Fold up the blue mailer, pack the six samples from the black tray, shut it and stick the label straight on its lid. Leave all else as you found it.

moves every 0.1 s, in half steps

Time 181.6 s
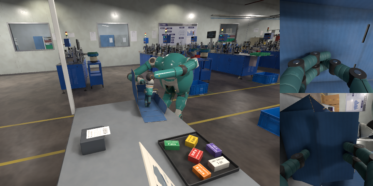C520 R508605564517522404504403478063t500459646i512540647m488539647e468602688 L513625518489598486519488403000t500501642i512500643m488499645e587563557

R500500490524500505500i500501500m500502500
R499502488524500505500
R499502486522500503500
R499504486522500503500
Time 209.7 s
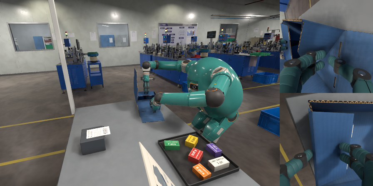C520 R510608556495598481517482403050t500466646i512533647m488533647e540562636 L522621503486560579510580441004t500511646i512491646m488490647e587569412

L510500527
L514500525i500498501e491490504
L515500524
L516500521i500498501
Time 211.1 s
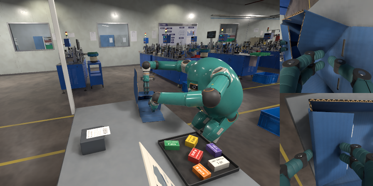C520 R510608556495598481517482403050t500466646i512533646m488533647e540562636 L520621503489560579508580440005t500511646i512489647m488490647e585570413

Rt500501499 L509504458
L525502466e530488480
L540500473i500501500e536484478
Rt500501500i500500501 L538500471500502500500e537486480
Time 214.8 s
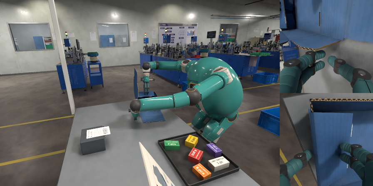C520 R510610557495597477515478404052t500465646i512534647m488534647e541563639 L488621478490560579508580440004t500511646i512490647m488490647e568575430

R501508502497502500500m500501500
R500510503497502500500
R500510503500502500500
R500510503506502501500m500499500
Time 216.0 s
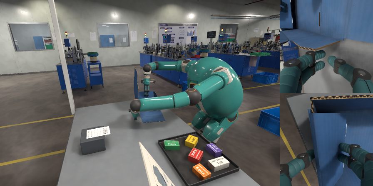C520 R510615558492599490513491401041t500472645i512531646m488529646e539564634 L488621478490560579508580440004t500511646i512490647m488490647e568575430

R499512506i500498500
hold
hold
hold
hold
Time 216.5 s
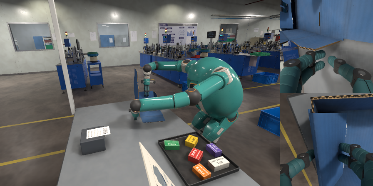C520 R510615558492599493514494401041t500472645i512531646m488529646e538563633 L488621478490560579508580440004t500511646i512490647m488490647e568575430

R499514506506502501500
R500516507507502500500
R499516508507500500500
R499518508507500500500
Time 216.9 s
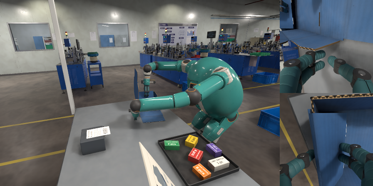C520 R510616558491599495513496401042t500472645i512532646m488530646e538563632 L488621478490560579508580440004t500511646i512490647m488490647e568575430

R499518508507500500500
R500520510509500498500
R498520511509502498500
R500522513510502500500
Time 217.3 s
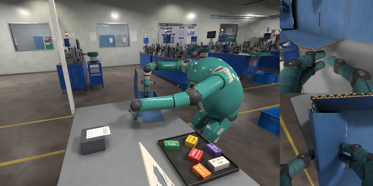C520 R510616558491600497513498401043t500472645i512533646m488531646e537563631 L488621478490560579508580440004t500511646i512490647m488490647e568575430

R500524513
R498524514510500500500
R498526514512500499500
R498526514
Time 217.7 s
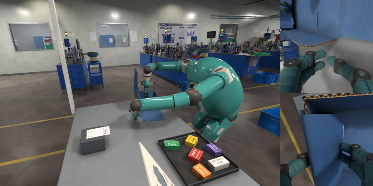C520 R510618560491600501513502401042t500471645i512532646m488530646e537564631 L488621478490560579508580440004t500511646i512490647m488490647e568575430

R499514506508500501500t500503500i500496500m500496500
R502510506t500503500i500496500
R500510507
R500512507504500499500
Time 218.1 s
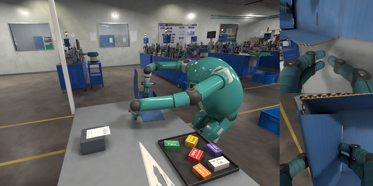C520 R510619561490599503513504401041t500472645i512531646m488530646e537564630 L488621478490560579508580440004t500511646i512490647m488490647e568575430

R499514508
R500514507
R500514510502500499500
R500514510499500498500
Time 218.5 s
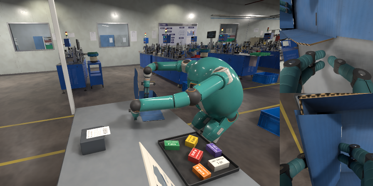C520 R510619561490599503513505401041t500472645i512530646m488529646e537564631 L488621478490560579508580440004t500511646i512490647m488490647e568575430

R500514510498500497500
hold
R499510506
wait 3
Rt500502499
hold
hold
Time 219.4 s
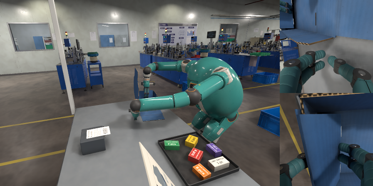C520 R509620562491600501513502401040t500472645i512530646m488529646e538565633 L488621478490560579508580440004t500511646i512490647m488490647e568575430

hold
Ri500498501
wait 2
R500506503507502500500t500501500m500498500
R501502502514502502500i500499500m500499500
R500500500517500502500t500499500i500501500m500501500
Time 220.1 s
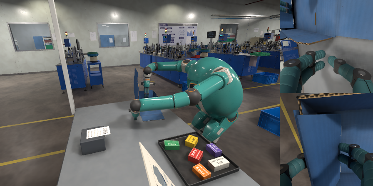C520 R510619562490599507512508401041t500471645i512530646m488529646e537564631 L488621478490560579508580440004t500511646i512490647m488490647e568575430

R502498499516500501500t500498500i500502500m500502500
R502496499516500501500
R502494499514500502500
R500494497514500502500
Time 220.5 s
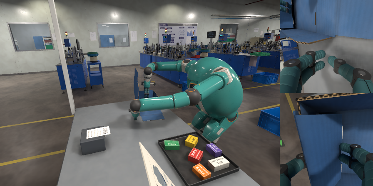C520 R510618562489598517512518402045t500469645i512532646m488531646e535563626 L488621478490560579508580440004t500511646i512490647m488490647e568575430

R500494497514500502500
R500496497
Rt500502499
hold
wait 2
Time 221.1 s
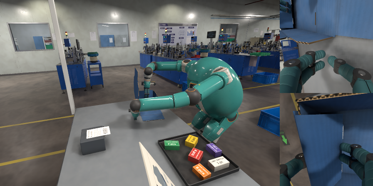C520 R510617562489597521512523403046t500469645i512533646m488532646e534563622 L488621478490560579508580440004t500511646i512490647m488490647e568575430

Rt500503499
R503498500
Ri500499499
R503500500
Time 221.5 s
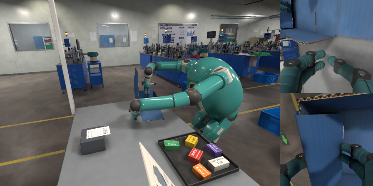C520 R510617562489597521512523403046t500470644i512533646m488532646e534562622 L488621478490560579508580440004t500511646i512490647m488490647e568575430

Ri500498499m500499500
Rt500503500i500498500
Rm500498500
Rt500512498i500491500m500490499
Rt500521494i500483497m500483496
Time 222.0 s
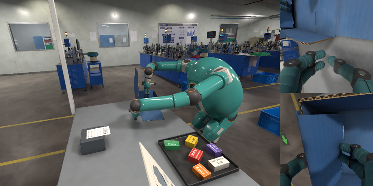C520 R510617562489597521512523403039t500473644i512530646m488529646e534563623 L488621478490560579508580440004t500511646i512490647m488490647e568575430

Rt500523492i500481496m500481495
Rt500523492i500480495m500481495
Ri500481495m500482496
Rt500521492
Rt500521491
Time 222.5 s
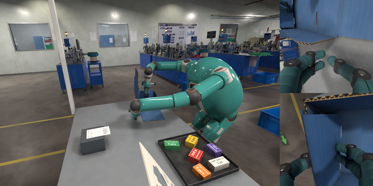C520 R510617562489597520512522403028t500478644i512524645m488523646e534562623 L488621478490560579508580440004t500511646i512490647m488490647e568575430

Rt500522491m500484495
L500500500502498499500
L503498508502496496500
L508498517503494490500
L512496523504492485500
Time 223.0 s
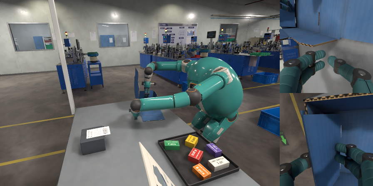C520 R510617562489597520512522403028t500478644i512524645m488523646e534563623 L489621480490560580512580441004t500511646i512490647m488490647e568575430

L516496525504488479500
L520496517506486475500
L523498508508484474500
L522502499506484475500
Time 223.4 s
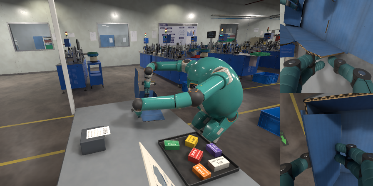C520 R510617562489597520512522403028t500478644i512524645m488523646e534563623 L493620484492558581532579447004t500511646i512490647m488490647e571575427

L522504499505484474500
L523502500507484472500
L521502502507484472500
L520502503508484474500
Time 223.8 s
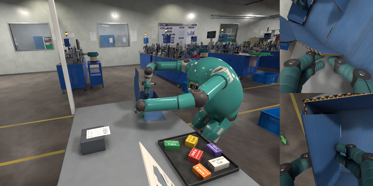C520 R510617562489597520512522403027t500479644i512524645m488523646e534563623 L498621484493555583553572456004t500511646i512490647m488490647e574575423

L519500506508484474500e516512485
Re498494494 L520500507507484472500e518516487
L520500510507484472500
L517500510508484474500
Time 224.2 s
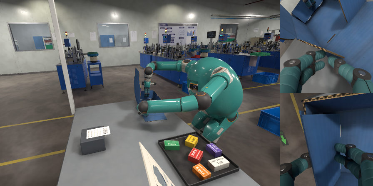C520 R510617562489597520513522403027t500479644i512523645m488523645e534562623 L502621485493552585571562467004t500511646i512491647m488490647e578577420

L517502510508484474500i500499500
L518502511505484474500e517512490
L518500511505484474500
L518500514508484474500
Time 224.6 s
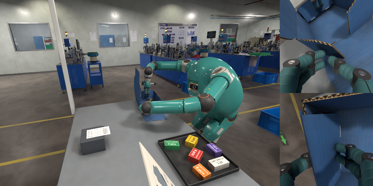C520 R510617562489597520513522403027t500479644i512523645m488523645e534562623 L506621488493549587586548480004t500511646i512489647m488490647e581578418

L516500515508484474500
L516502518507484472500
L513500518505484474500i500501500e511512494
L512500516506484475500
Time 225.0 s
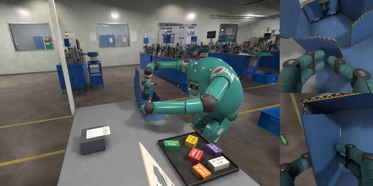C520 R510617562489597520513522403027t500479644i512523645m488523645e534562623 L509621491492546588595530493004t500511646i512489647m488490647e583579416

L510500517508484474500
L509500518507484472500
L506502518505484474500e507512500
L506500521506484475500i500501500
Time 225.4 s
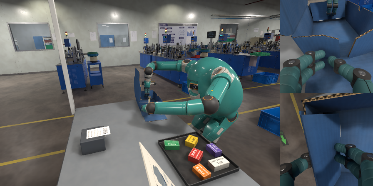C520 R510617562489597520513522403027t500479644i512523645m488523645e534562623 L511621495489544589599511506004t500511646i512490647m488490647e585581415

L508502524506486478500t500502500i500499500m500498500
L510500530505492486500i500498500
L511500534t500504500i500496500m500496500
L510500537t500509500i500489500m500491500
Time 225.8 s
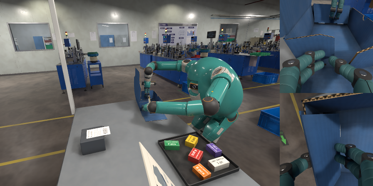C520 R510617562489597520513522403027t500479644i512523645m488523645e534562623 L513621501488542590599499513008t500513646i512489646m488488647e585582416

L510500540t500503500i500493500m500497500
L510500540t500512500i500484500m500490500
Ri500487496 L507498540t500508500i500490500m500497500
L500498537t500517500i500483500m500489500
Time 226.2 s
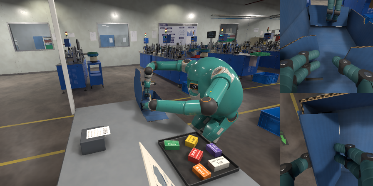C520 R510617562489597520513522403026t500479644i512522645m488522645e534562623 L514621509488542590599500513026t500521645i512477646m488480647e583583417

L497500537t500510500i500490500m500496500e481496512
L497502530t500517499i500484499m500489500
L497500520t500523498i500478498m500484500
L499498508t500531497i500470497m500476500
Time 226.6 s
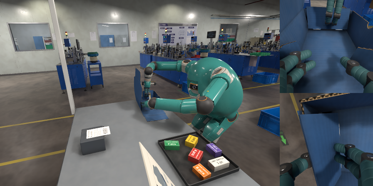C520 R510617562489597520513522403026t500479644i512522645m488522645e534562623 L514621516488542590599500513057t500539645i512461645m488469647e580583420

L500500503t500535495i500464495m500473500
Lt500531494i500466494m500477500
Lt500523494i500473494m500486499
Lt500515496m500493499
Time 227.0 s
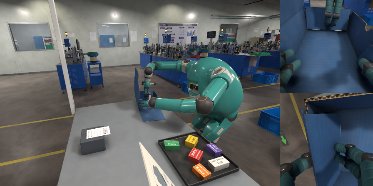C520 R510617562489597520512521403025t500479644i512522645m488522645e534562623 L514621516488542590599500513115t500569641i512433644m488442647e580582420

Lt500513497i500485495
Lt500509498i500485495
Lt500506499i500486496
L500502500t500504500i500487496
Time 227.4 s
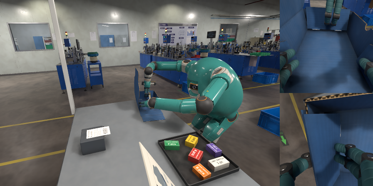C520 R510617562489597520511521403025t500479644i512522645m488522645e534562623 L514620516489542590599500513117t500571643i512434646m488439647e580582420

R500502500504498499500 L500502493t500494503i500501500m500502500
L501502482503498500500t500486504i500509502m500506501
L503500468504498502500t500479504i500515503m500511502
L506500458506500501500t500479503i500517503m500513502
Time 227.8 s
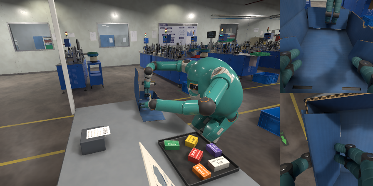C520 R510617562489597521512522403025t500479644i512522645m488522645e534562623 L514620511488540591599500513092t500555647i512444648m488446648e582583418

L507498455508500501500t500488501i500510501m500508501
L505498454508500501500t500497500i500502500m500501500
L505498454507500502500t500505499i500496499m500495499e527518490
L505500456506500501500t500508499i500493499m500493499e526520491
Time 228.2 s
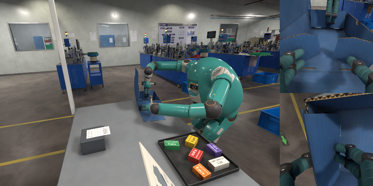C520 R510617562489597521512522403025t500479644i512522645m488522645e534562623 L516620501487535593599501513084t500550647i512449648m488449648e589586415

L505502466506500501500t500508499i500493499m500493499e518516494
L503502478t500507499i500495499m500496499e512512496
L500498487503500500500t500509499i500493499m500493499
hold
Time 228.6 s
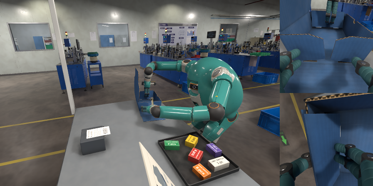C520 R510617562489597521512522403025t500480644i512522645m488521645e534562623 L516620497487532594599500513101t500559646i512442647m488442647e592589414

Lt500504499
hold
hold
Rt500521490i500486496m500486496 Lt500501500i500499500
Lt500508498i500492498m500492498
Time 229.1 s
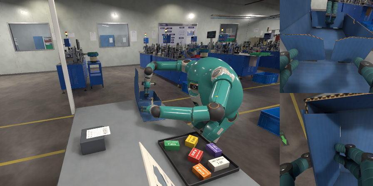C520 R510617562489597521512522403025t500480644i512522645m488521645e534562623 L516620497487532594599500513106t500562645i512439647m488439647e592589414

Lt500520494i500478494m500478494
Lt500534485i500470488m500470488
Lt500532483i500470486m500470486
Lt500520487i500478487m500477487
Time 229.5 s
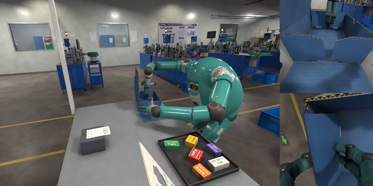C520 R510617562489597521512522403025t500480644i512522645m488521645e534562623 L516620497487532594599500513126t500596631i512407635m488407635e592589414

Lt500510491i500486491m500486491
Lt500504496
Lm500498498
Rt500515494i500490498m500490498
Rt500504498i500497499m500497499 L499502506
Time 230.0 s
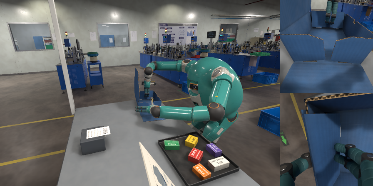C520 R510617562489597521512522403025t500480644i512522645m488521645e534562623 L516620497487532594599500513126t500602625i512397628m488398629e592589414

Rt500499500i500501500m500501500e499486496 L500502513
Rt500498500i500502500m500502500 L500502523
R500500500t500498500i500504500m500504500e499484496 L499502528499500498500
Rt500498499i500504500m500504500e498490497 L498502531499498498500
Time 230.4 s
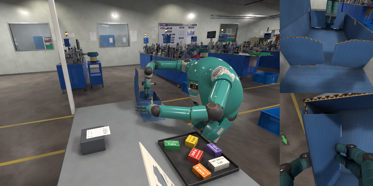C520 R510617562489597522512523403031t500476645i512525645m488524645e533559622 L516620501488533594599500513126t500602625i512397628m488398629e590589415

R499500498 L497500530
Rt500499499m500502500 L500502523
Rt500499500i500501500m500502500 L499498516
hold
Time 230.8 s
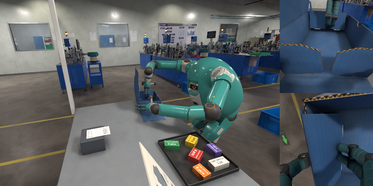C520 R510617562489597522512523404036t500474644i512528645m488527645e533559622 L516621506487533593599500514126t500602625i512397628m488398629e589590416

hold
Rm500499500
hold
Ri500500501 Lt500495505i500506504m500506504
hold
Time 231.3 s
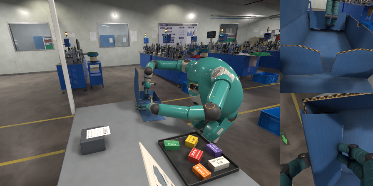C520 R510617562489597522512523404036t500474644i512528645m488527645e533559622 L516621506487533593599500514126t500600628i512400630m488400630e589590416

Lt500495504m500506503
Ri500499500 Li500500501m500500501
Rt500501500 Lt500496503i500501501m500500501
Lt500494504i500504503m500502502
